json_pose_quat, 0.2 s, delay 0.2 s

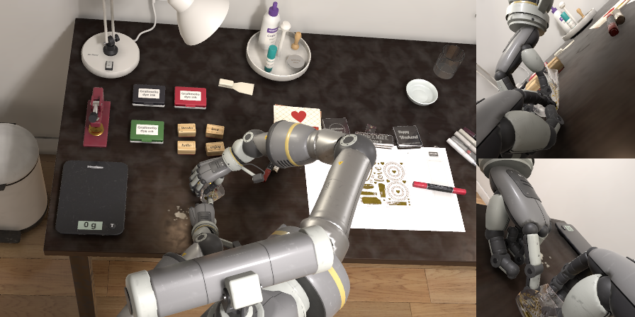R 568 -348 776, 10 23 -97, 39 89 25, 11, tips 12 28 104, 17 51 105, 3 51 105, -11 51 103, -24 53 92. L 514 -307 749, 25 -24 -94, -70 63 -35, 0, tips 27 -65 80, 24 -94 101, 5 -33 54, -8 -32 50, -18 -32 46. Camera -20 426 2360, 31 -48 -82, -72 -68 12
{"right": {"position": [0.568, -0.348, 0.776], "rotation": [0.026, 0.204, 0.971, 0.125], "gripper": 0.011, "thumb": [0.012, 0.028, 0.104], "index": [0.017, 0.051, 0.105], "middle": [0.003, 0.051, 0.105], "ring": [-0.011, 0.051, 0.103], "little": [-0.024, 0.053, 0.092]}, "left": {"position": [0.514, -0.307, 0.749], "rotation": [0.069, -0.400, 0.900, -0.162], "gripper": 0.000, "thumb": [0.027, -0.065, 0.080], "index": [0.024, -0.094, 0.101], "middle": [0.005, -0.033, 0.054], "ring": [-0.008, -0.032, 0.050], "little": [-0.018, -0.032, 0.046]}}

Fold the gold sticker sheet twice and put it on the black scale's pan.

{"right": {"position": [0.566, -0.347, 0.775], "rotation": [0.024, 0.293, 0.952, 0.083], "gripper": 0.014, "thumb": [0.011, 0.025, 0.105], "index": [0.017, 0.049, 0.105], "little": [-0.023, 0.051, 0.092]}, "left": {"position": [0.515, -0.307, 0.747], "rotation": [0.069, -0.400, 0.900, -0.158], "thumb": [0.027, -0.066, 0.079], "index": [0.024, -0.091, 0.103], "middle": [0.004, -0.033, 0.054], "ring": [-0.008, -0.032, 0.049], "little": [-0.019, -0.031, 0.046]}}
